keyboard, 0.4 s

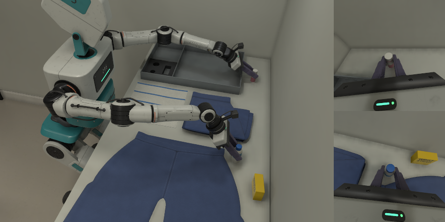R 297 963 762, 58 81 -9, -16 0 -99, 34. L 483 962 1308, 81 59 -4, -5 1 -100, 26. Base. Camera 1009, 0 69 73, 100 -1 0

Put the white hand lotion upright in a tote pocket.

R> r12 x5 L> r11 x4
